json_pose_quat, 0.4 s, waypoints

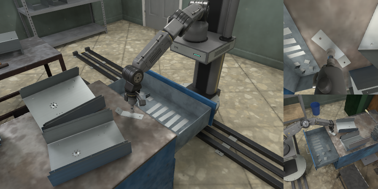R 718 141 193, 13 2 -99, 99 5 13, 40. Camera 1137 733 843, -51 -62 -60, -75 66 -4
{"arm": {"position": [0.718, 0.141, 0.193], "rotation": [0.041, 0.686, 0.724, 0.055], "gripper": 0.040}}

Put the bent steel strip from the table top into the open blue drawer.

{"arm": {"position": [0.718, 0.138, 0.172], "gripper": 0.000}}
